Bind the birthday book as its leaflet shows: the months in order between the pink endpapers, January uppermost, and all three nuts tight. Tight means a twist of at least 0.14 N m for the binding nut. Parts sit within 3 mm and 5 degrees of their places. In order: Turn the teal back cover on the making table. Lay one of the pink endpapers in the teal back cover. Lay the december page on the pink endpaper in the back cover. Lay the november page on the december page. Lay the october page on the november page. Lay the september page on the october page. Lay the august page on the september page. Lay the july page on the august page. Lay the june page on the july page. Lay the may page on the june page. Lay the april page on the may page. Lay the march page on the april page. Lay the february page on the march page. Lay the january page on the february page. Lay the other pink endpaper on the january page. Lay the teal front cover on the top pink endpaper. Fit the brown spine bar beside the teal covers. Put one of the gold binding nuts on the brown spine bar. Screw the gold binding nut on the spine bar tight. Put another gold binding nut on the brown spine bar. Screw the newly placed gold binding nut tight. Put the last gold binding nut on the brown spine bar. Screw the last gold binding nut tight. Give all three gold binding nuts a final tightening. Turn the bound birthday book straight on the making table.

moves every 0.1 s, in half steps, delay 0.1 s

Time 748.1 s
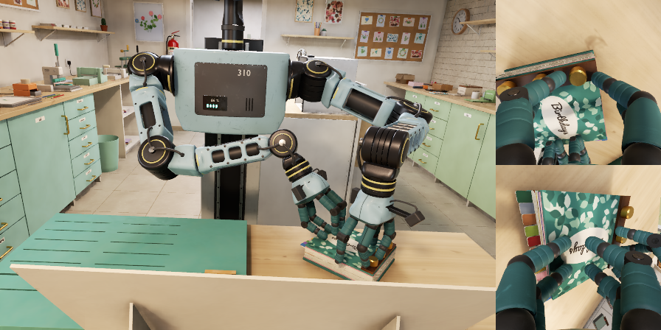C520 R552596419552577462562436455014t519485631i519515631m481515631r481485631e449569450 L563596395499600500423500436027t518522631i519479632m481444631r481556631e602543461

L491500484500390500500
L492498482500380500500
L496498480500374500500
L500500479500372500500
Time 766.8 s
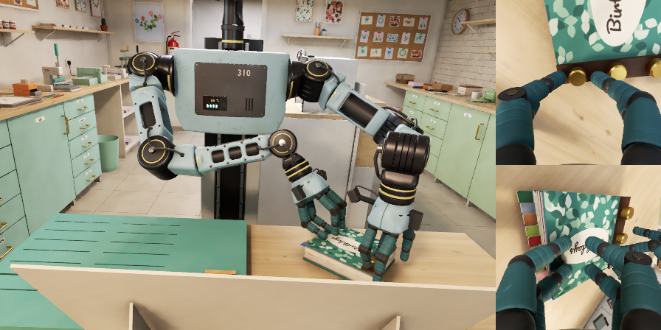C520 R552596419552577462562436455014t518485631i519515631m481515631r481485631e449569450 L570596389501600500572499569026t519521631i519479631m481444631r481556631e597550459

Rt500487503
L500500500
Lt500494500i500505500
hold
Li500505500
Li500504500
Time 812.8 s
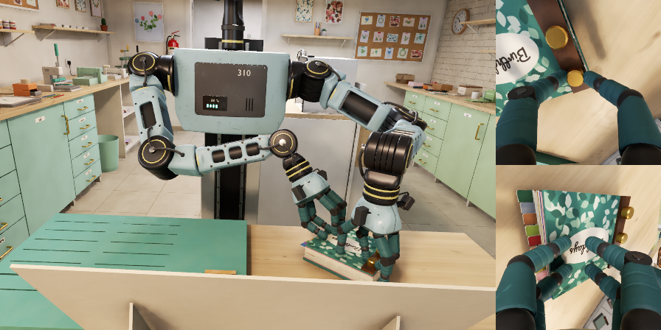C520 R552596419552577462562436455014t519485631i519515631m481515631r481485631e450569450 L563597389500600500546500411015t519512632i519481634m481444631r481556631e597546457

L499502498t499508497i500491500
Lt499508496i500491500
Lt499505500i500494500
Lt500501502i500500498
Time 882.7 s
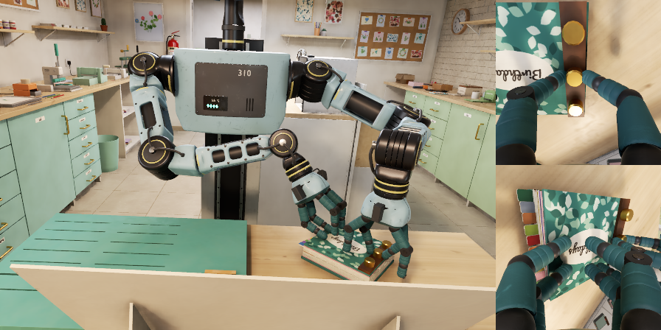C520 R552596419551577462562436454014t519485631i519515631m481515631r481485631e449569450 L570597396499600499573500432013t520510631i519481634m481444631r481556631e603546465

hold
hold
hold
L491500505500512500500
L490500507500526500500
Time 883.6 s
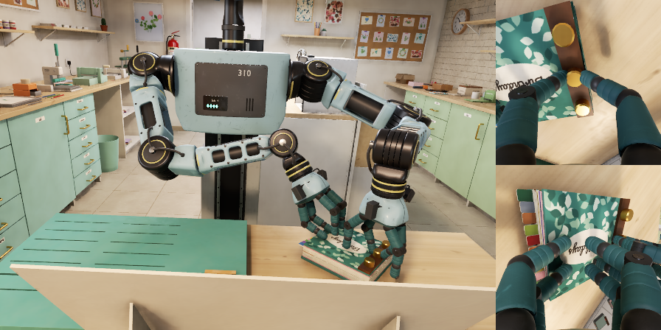C520 R552596419551577462562436454014t519485631i519515631m481515631r481485631e449569450 L569597397500600499558499419009t520508630i519483634m481444631r481556631e604545465

Lt495504501
Lt496500500i500507498
L499500498t499494498i500507498
Rr500484503 Lt502490497i500507498
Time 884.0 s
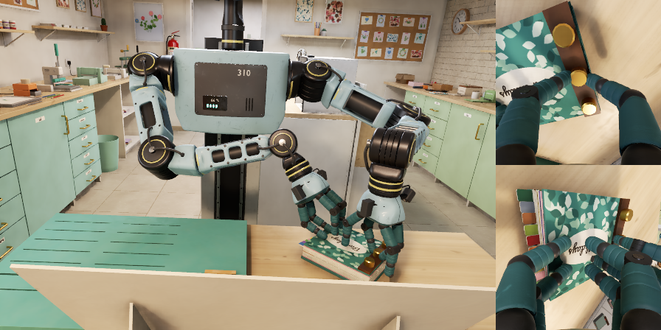C520 R552596419551577462562436454014t519485631i519515631m481515631r481485631e449569450 L568597398500600499550499413011t516514632i519487633m481444631r481556631e604545466

Lt500508499i500493500
Lt500511499i500494499
Lt499511498
Lt500506500i500493499
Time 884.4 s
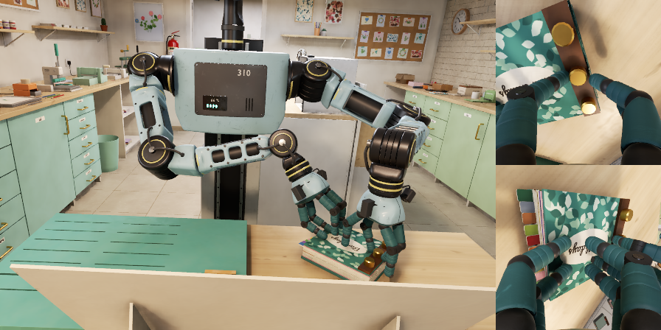C520 R552596419552577462562436454014t519485631i519515631m481515631r481485631e449569450 L568597398499600499550499413023t516522631i519482633m481444631r481556631e604545465

Lt501499500
Lt502496500
Lt502496500i500498499
hold
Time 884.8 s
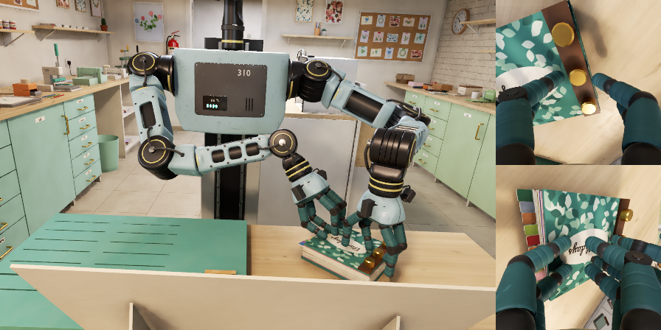C520 R552596419552577462562436454014t519485631i519515631m481515631r481485631e449569450 L568597398499600499550500413029t517522631i519477632m481444631r481556631e604545465

Lt501499500
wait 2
L501500497500488500500t500499500
L503500495500474500500
L505500494500460500500
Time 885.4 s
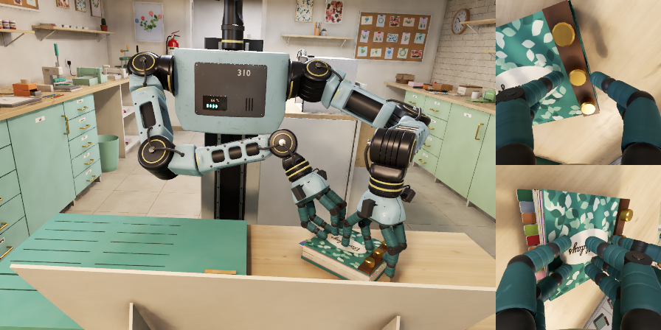C520 R552596419552577462562436454014t519485631i519515631m481515631r481485631e449569450 L568597397499600499553499415028t518520631i519476631m481444631r481556631e604545465

Rr500485504 L506500494500450500500
L508500493500444500500
L510500493500440500500
L509500495500442500500
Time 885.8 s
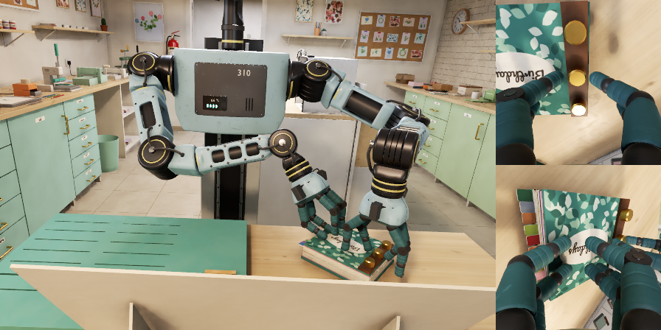C520 R552596419552577462562436454014t519485631i519515631m481515631r481485631e449569450 L570597396500600499574500433027t518519631i519476631m481444631r481556631e603546465

L509500495500446500500
L508502498500454500500
L506502498500462500500
L504502499500476500500
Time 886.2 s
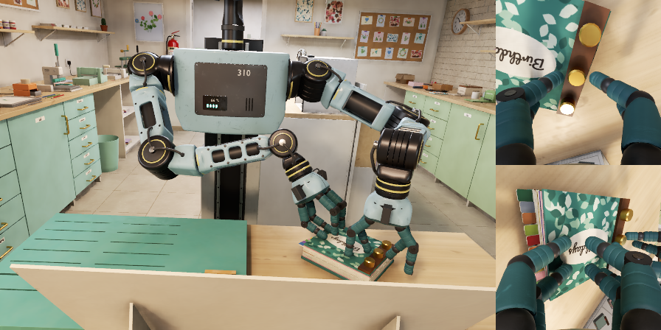C520 R552596419551577462562436454014t519485631i519515631m481515631r481485631e450569450 L571597396500600499591500459027t518519631i519476631m481444631r481556631e603546465

hold
Rr500485503
hold
hold
Lt500490500i500506501
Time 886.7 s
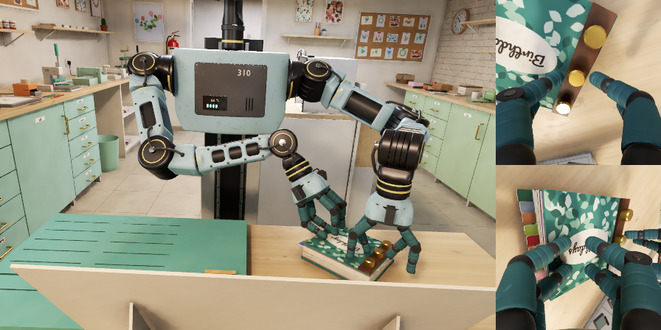C520 R552596419551577462562436454014t519485631i519515631m481515631r481485631e450569450 L571597396500600499594500466027t518519631i519476631m481444631r481556631e603547465

hold
Li500506501
Lt500492499i500508500
Lt501489498
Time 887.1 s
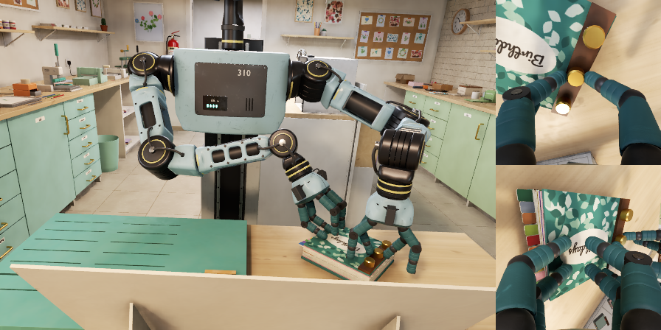C520 R552596419551577462562436454014t519485631i519515631m481515631r481485631e449569450 L572597396500600499594500466016t518513632i519481633m481444631r481556631e603547465

Lt501486497i500508500
Lt501484494i500509499
Lt500483492
Rt500486502 Lt500484491
Rt500486502 Lt500488492
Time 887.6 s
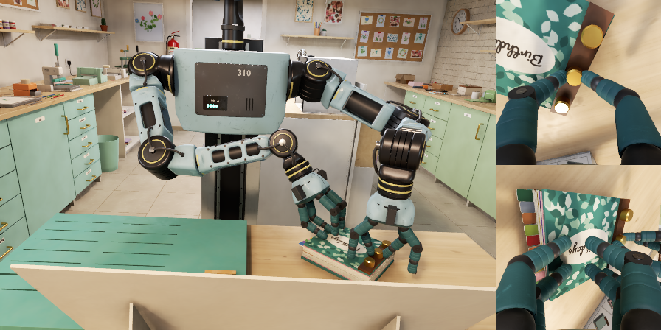C520 R552596419551577462562436454014t519485631i519515631m481515631r481485631e449569450 L572597395500600499594499465011t519509632i519482634m481444631r481556631e603547465

Rt500486503 Lt500490493
Lt500490493
Lt500492494
Lt500492496
L496500501500506500500t500493498
Rt500486504r500484504 L494500502500518500500t499493500
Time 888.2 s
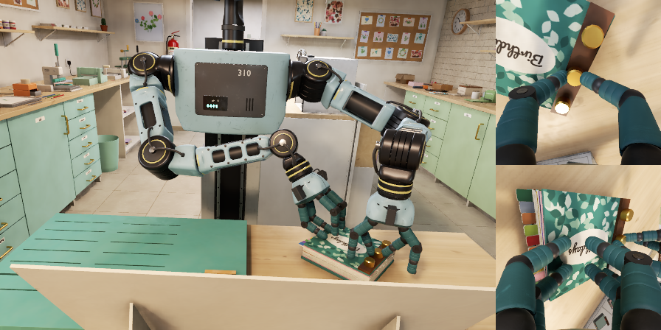C520 R552596419551577462562436454014t519485630i519515631m481515631r481485631e450569450 L572597395500600499594500465010t519509629i519483634m481444631r481556631e603547465

L492500502500530500500t499493501
L492500502500538500500
L492502502500534500500t500501499
Rt500486504 Lt501501497
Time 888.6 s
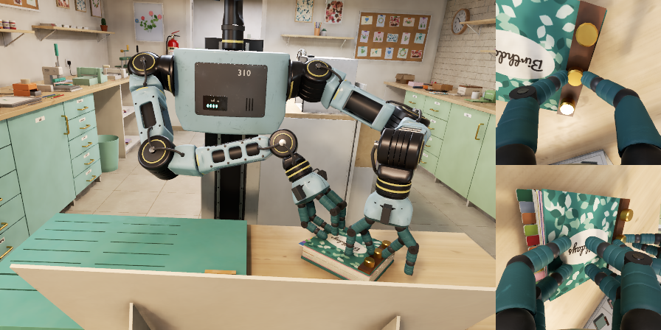C520 R552596419551577462562436454014t519485631i519515631m481515631r481485631e449569450 L571597396500600499587500451009t518509633i519483634m481444631r481556631e603546465

Lt502502496
Lt501499496
Rr500484504 Lt501496497
Lt500493499
L500500500500502500500
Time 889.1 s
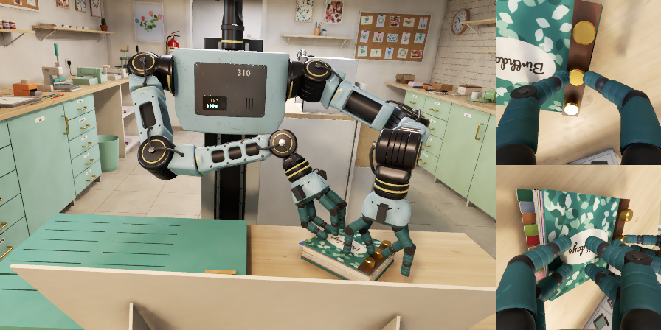C520 R552596419552577462562436454014t519485631i519515631m481515631r481485631e449569450 L570597396500600499584500445011t520512629i519485634m481444631r481556631e603546465

L498502501500514500500
L497502503500526500500t498498502
L495502504500534500500t497497503
L495502504500536500500t496495502
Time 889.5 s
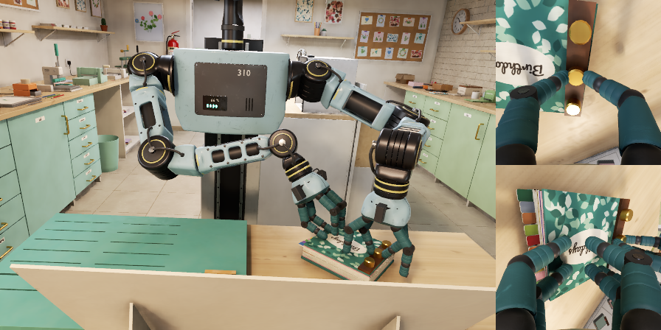C520 R552596419552577462562436454014t519485631i519515631m481515631r481485631e449569450 L570597396499600499578500438010t519511632i519485634m481444631r481556631e603546465

L495502504500528500500t497493500
Lt499492497
L498502501t502492494
hold
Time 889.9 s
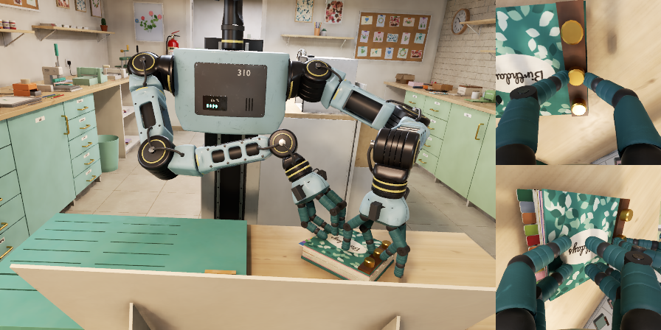C520 R552596419552577462562436454014t519485631i519515631m481515631r481485631e449569450 L569597396499600499569500428010t516511634i519485634m481444631r481556631e603546465

Rr500483503 Lt503498496
Lt503497496
Rt500486504 L499502503500506500500t502495496
L499502503500518500500t501493496
L497502505500530500500t500491498
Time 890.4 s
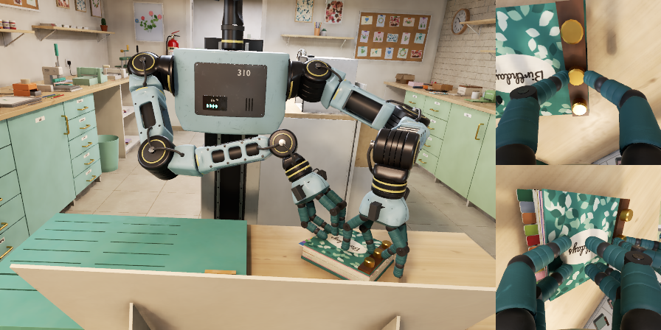C520 R552596419552577462562436454014t519485631i519515631m481515631r481485631e449569450 L569597396499600499568500427011t520512630i519485633m481444631r481556631e603546465

L498500507500538500500t498489499
L498500507499534498500t497489500
Lt495488498
Lt495487496
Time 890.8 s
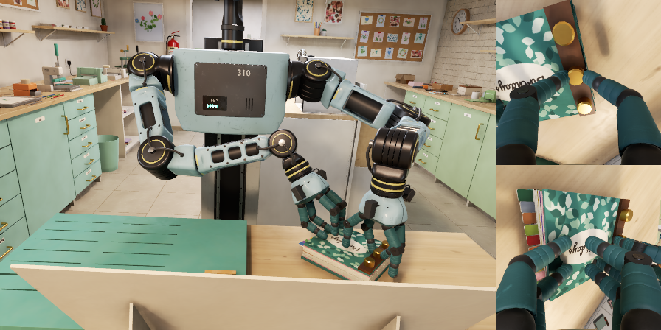C520 R552596419552577462562436454014t519485631i519515631m481515631r481485631e449569450 L569597397499600499556500417010t520511632i519484634m481444631r481556631e603545465

Lt497486493
Lt500488493
Lt503492494
Rt500485503 L499502503501500502500t501503497i500495500
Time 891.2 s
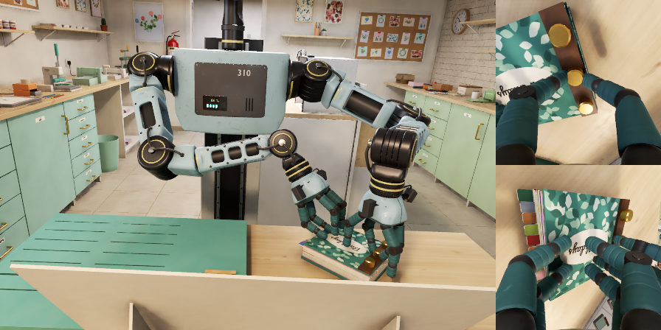C520 R552596419552577462562436454014t519485631i519515631m481515631r481485631e449569450 L569597397500600499550499413011t516511633i519483634m481444631r481556631e603545465

Lt500510498i500491500
Lt499511499i500490500
L500500500t498516500i500491500
Lt500509501i500498499
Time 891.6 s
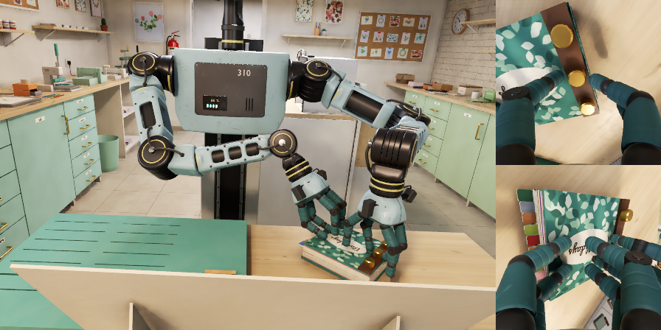C520 R552596419552577462562436454014t519485631i519515631m481515631r481485631e449569450 L569597397499600499550500413029t516521630i519475634m481444631r481556631e604545465

Lt502501501i500502498
hold
Lt502496500i500502498
hold
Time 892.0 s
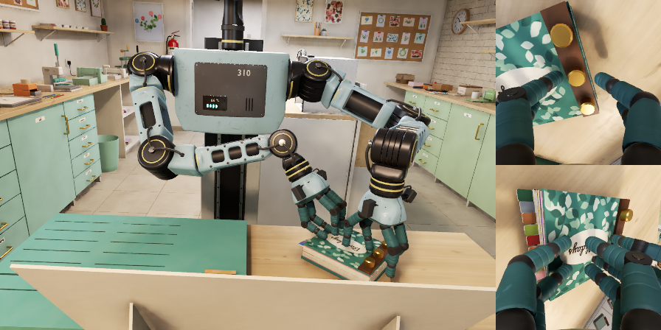C520 R552596419552577462562436454014t519485631i519515631m481515631r481485631e449569450 L569597397499600499550500413034t517525631i519475632m481444631r481556631e603545465

hold
R497510499 L500498500t500499500
R494496500 L500496500
R489480504r500483503e495492489 L500490500
R481464512 L498486501
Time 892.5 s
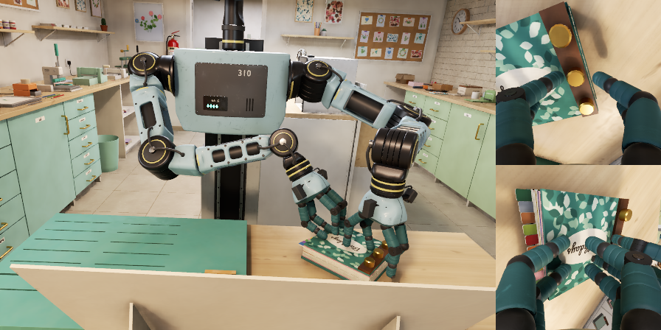C520 R552596419551577462562436454017t519482632i519515631m481515631r481482632e450569450 L569597397499600499550500413030t518523631i519476631m481444631r481556631e604545465

R466454525t500491502r500489502 L496482501499502498500
R455448537t500499500r500499500 L497480503499504498500
R443450547t500510498r500511498 L499478503500508500500
R438456551t500513497r500514497 L499478504500514500500
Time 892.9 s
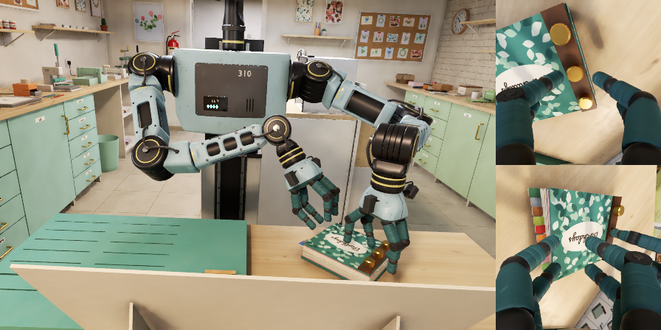C520 R547588423551577462562436454026t519472634i519515631m481515631r481471634e446569448 L569594397500600499549499413030t518523631i519476631m481444631r481556631e604545465

R434460552 L497478505500520500500
R434464552r500507498 L496480508500524500500
R433464554 L493480511500530500500
R434464556 L493482513500534500500
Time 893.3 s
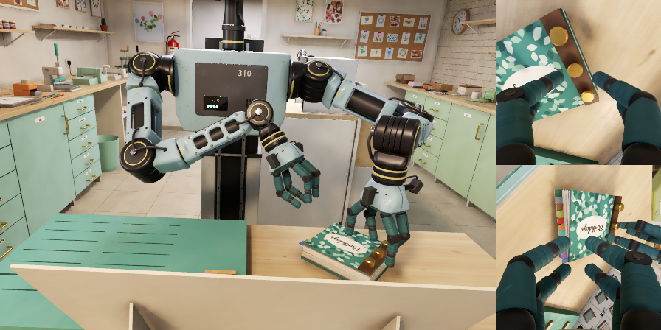C520 R538582430551577462562436454015t519484632i519515631m481515631r481483631e439571448 L569591397499600499541500409030t518523631i519476631m481444631r481556631e604543465

R434464556 L492484515500540500500
R434464556 L491486518500542500500
R437466553 L489490520500544500500
R440468550 L490494522500546500500
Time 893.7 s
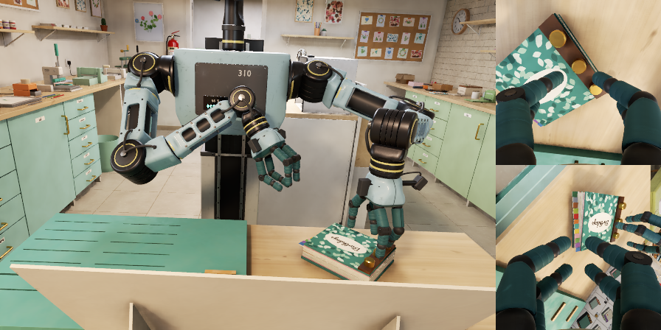C520 R526576440551577462562436454014t519484631i519515631m481515631r481485631e433572449 L567588400499600499517500401030t518523631i519476631m481444631r481556631e605542466

R447472544 L490496522500548500500
R452476540 L489496520500550500500
R460482531 L489496520500550500500
R468486525 L488496521500548500500
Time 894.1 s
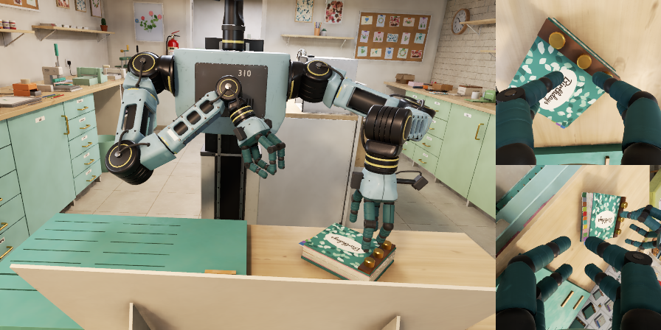C520 R517571447551577462562436454014t519484631i519515631m481515631r481485631e430573450 L566587403499600499489499401030t518523631i519476631m481444631r481556631e606541468

R480490517 L486496521500548500500
L486496521500546500500
L488498521500544500500
L488500521500542500500
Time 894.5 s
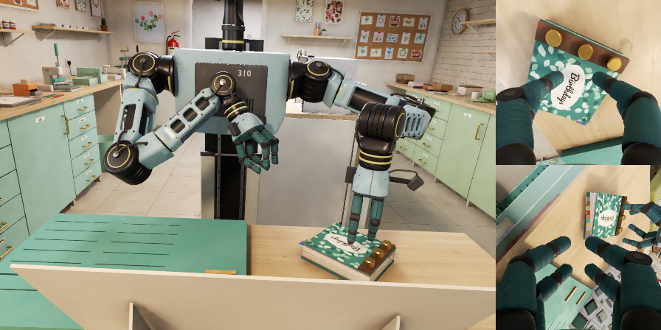C520 R514570449551577462562436454014t519484631i519515631m481515631r481485631e428573450 L564587406499600500463499407030t518523631i519476631m481444631r481556631e607540469

L487502519502538499500
L484502517502534499500
L485500513500528500500
L487500512500524500500
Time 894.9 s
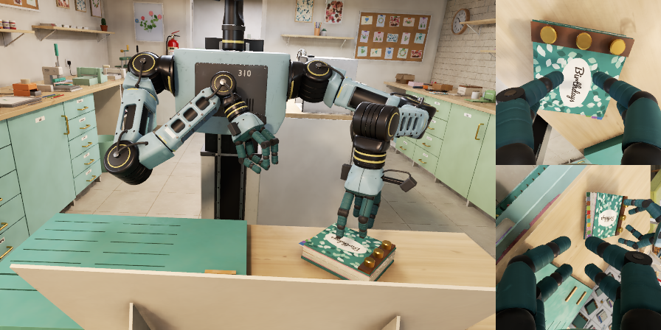C520 R514570449551577462562436454014t519484631i519515631m481515631r481485631e429573450 L562587409499600500444500417030t518523631i519476631m481444631r481556631e608540470

L490500509500518500500
L492500509500512500500
hold
hold
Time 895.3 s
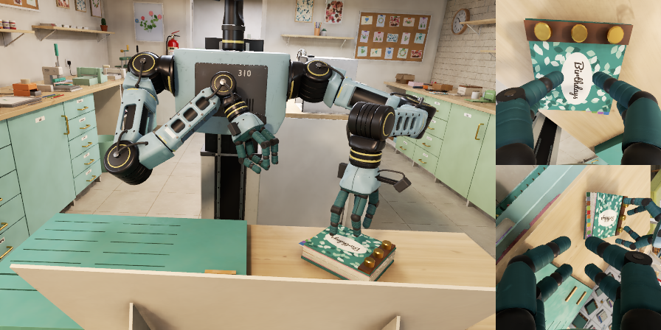C520 R514570449551577462562436454014t519484631i519515631m481515631r481485631e429573450 L561587410499600500436500423030t518523631i519476631m481444631r481556631e608540470

hold
hold
hold
L499498503
R497500503 L497496503
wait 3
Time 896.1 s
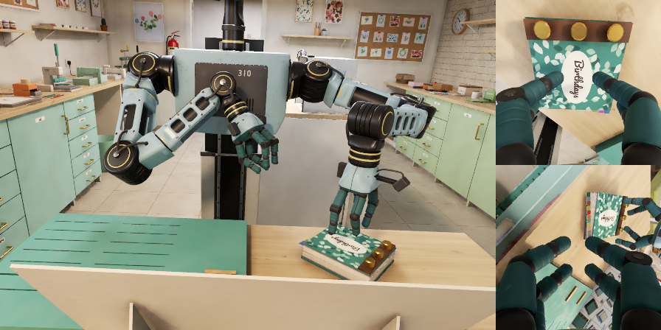C520 R514570449551577462562436454014t519484631i519515631m481515631r481485631e428573450 L560587410499600500435500424030t518523631i519476631m481444631r481556631e608540470

Li500499500
Lt500511502i500489502m500494499r500506499
Lt500533502i500465501m500480495r500519495
Lt500553493i500444490m500469487r500531487
Lt500555482i500443481m500469484r500532483
Lt500537482i500460481m500478486
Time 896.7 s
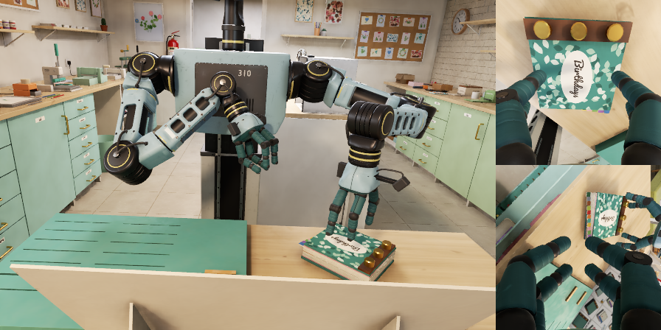C520 R514570449551577462562436454014t519484631i519515631m481515631r481485631e428573450 L560587410499600500435500424092t518555633i519447633m481427627r481572627e608540470

Lt500520486i500478486
hold
hold
Rt500494499i500506500m500506500r500494500 L499506503r500501499
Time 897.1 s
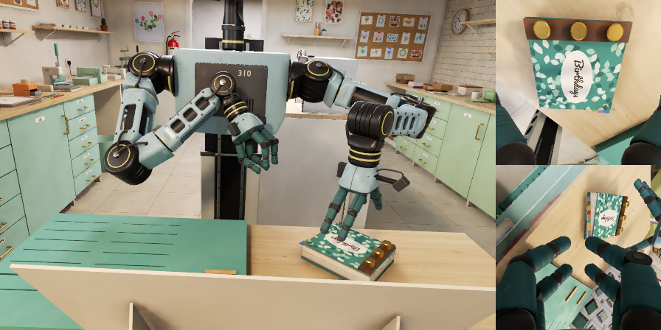C520 R514570449551577462562436454014t519484631i519515631m481515631r481485631e428573450 L560587410499600500435500424112t518593614i519406614m481406613r481594614e608540470

Rt500482499i500518500m500518500r500482500 L501514504
Rt500472500i500529500m500529500r500471500 L501524504500502500500
Rt500466500i500536500m500536500r500464500 L499530504
Rt500468501i500536500m500536500r500464500 L497536503
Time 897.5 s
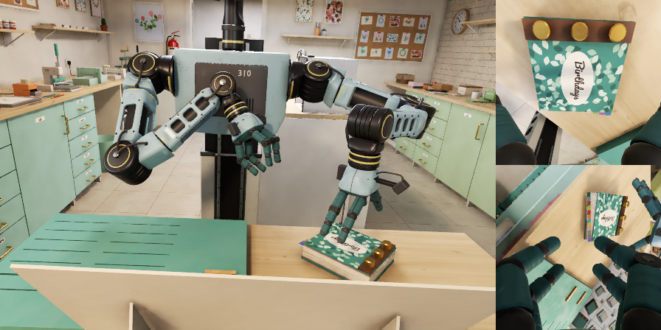C520 R514570449551577462562436454046t519468631i519530631m481530631r481470631e428573450 L561589411499600500435500424112t518593614i519405613m481405613r481594613e608540471

Rt500479500m500525499 L497542503500502500500
Rt500489499 L499544503
Rt500496499r500495499 L501544504
L501540504
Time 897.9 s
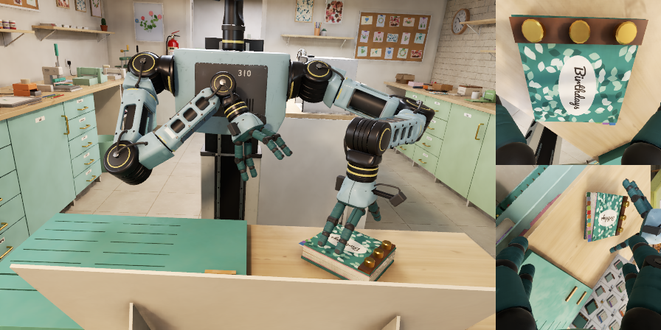C520 R514570449551577462562436454110t519437632i519563632m481563632r481437632e428573450 L560595411499600501434500425112t518593614i519405613m481405613r481595613e608542471

L501534504499502498500
L501526502
L501520502
L501512502
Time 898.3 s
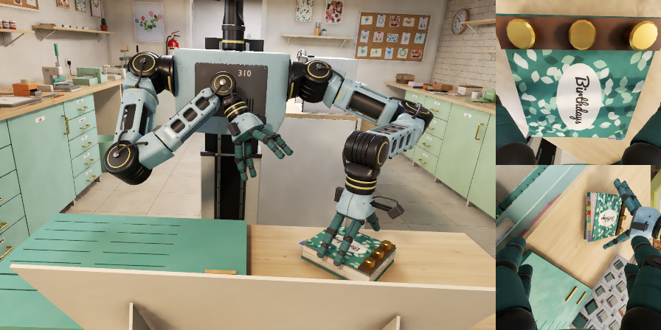C520 R514570449551577462562436454112t519434631i519566631m481566631r481434631e428573450 L561602411499600501434500425112t518593614i519405613m481405613r481595613e607544472

L499506503498500501500
hold
hold
L498498501
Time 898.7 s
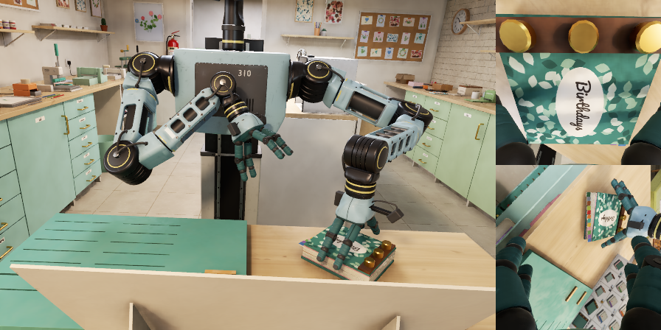C520 R514570449551577462562436454112t519434631i519566631m481566631r481434631e428573450 L561604411499600500433500425112t518593614i519405613m481405613r481595613e607544472

Le501494496
hold
hold
hold
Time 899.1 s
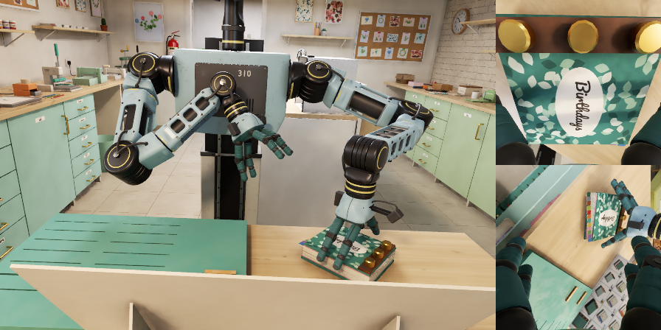C520 R514570449551577462562436454112t519434631i519566631m481566631r481434631e429574450 L561604411499600500433500425112t518593614i519405613m481405613r481595613e608544472

hold
Lt500487509i500514509m500514509r500487509
hold
Lt500487508r500488507
Lt500490506i500510506m500511506r500489506
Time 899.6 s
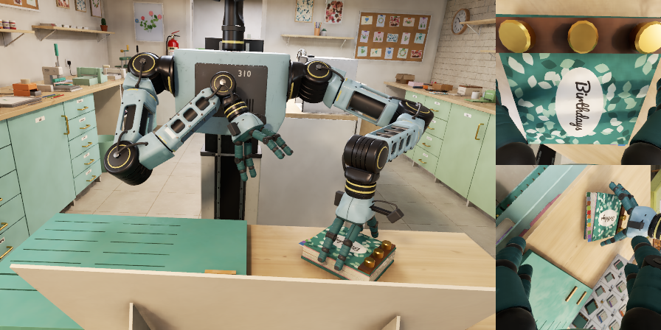C520 R514570449551577462562436454112t519434631i519566631m481566631r481434631e429574450 L561604411499600500433500425112t518584620i519414620m481414619r481586619e608543472

Lt500490506i500511507m500511507r500490506
Lt500499500i500513508m500512508r500487508
Lt500497502i500503502m500502501r500498501
Lt500492504i500510504m500509504r500492504
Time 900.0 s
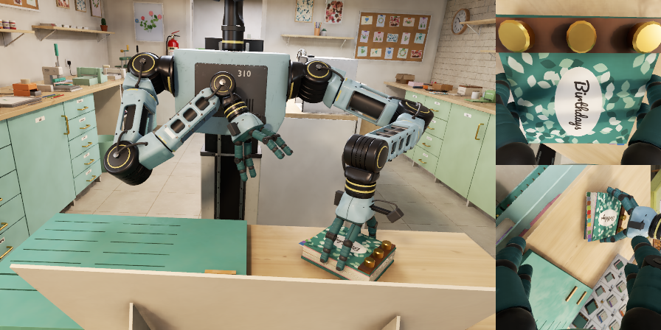C520 R514570449551577462562436454112t519434631i519566631m481566631r481434631e429574450 L561604411499600500433499425112t518578624i519423625m481423625r481577624e608543472

R498498501 Lt500485507i500517506m500516506r500483507
Lt500484507i500520507m500519507r500480508
hold
Lr500481507
hold
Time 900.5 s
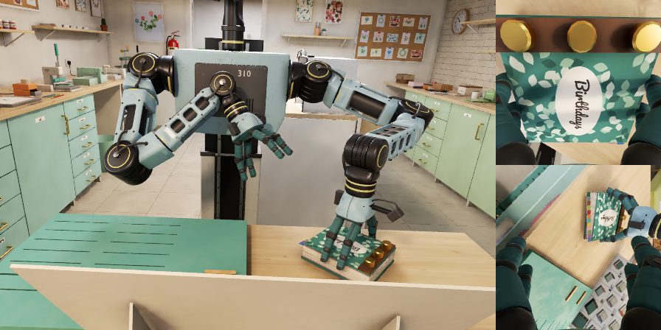C520 R514570449551577462562436454112t519434631i519566631m481566631r481434631e429573450 L561603411499600500433499425112t518576625i519425625m481424625r481576625e608543472

hold
L499502503502498499500
L499502503502496499500
L499502503502492499500
L499502503500486500500
L497502503500480500500
L497502503502474499500
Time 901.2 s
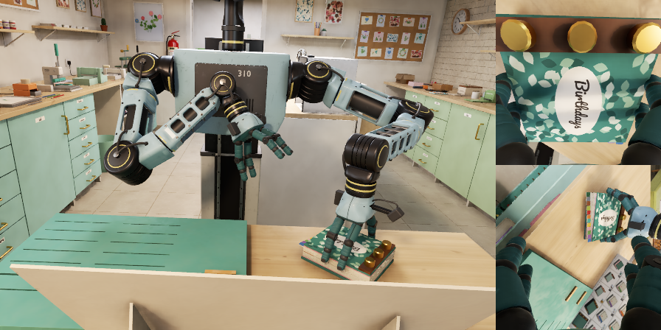C520 R514570449551577462562436454112t519434631i519566631m481566631r481434631e429573450 L561603411499600500435499424112t518576625i519424625m481424625r481576625e608543472

L497500503502470499500
L497500503502466499500
L499500503500462500500
L499500503499460498500t501485506r500483506
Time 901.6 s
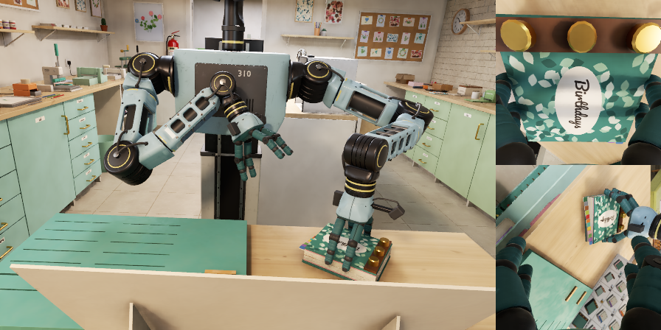C520 R514570449551577462562436454112t519434631i519566631m481566631r481434631e429574450 L561603411499600500448499415112t518576625i519424625m481424625r481575625e608544472

L499500504499458498500
L497500505502456499500
L497500503502454499500
L497500503500452500500
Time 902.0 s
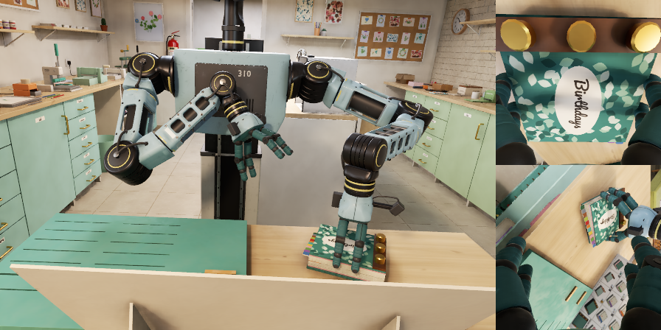C520 R514570449551577462562436454112t519434631i519566631m481566631r481434631e429573450 L561603411499600499468499405112t518575625i519424625m481424625r481575625e608544472

L497500503500452500500
L499500503500452500500
L499500503500450500500
L497500503500450500500
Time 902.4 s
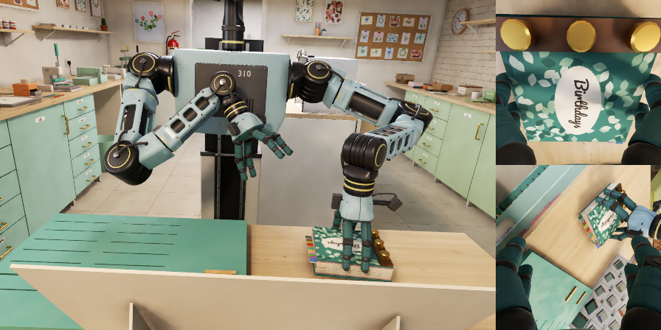C520 R514570449551577462562436454112t519434631i519566631m481566631r481434631e429574450 L561603411499600499494499400112t519575625i519424625m481424625r481575625e607544472

L497500503500452500500
L497502503500454500500
L499502503500456500500m500519507r500485506
L499502503500458500500
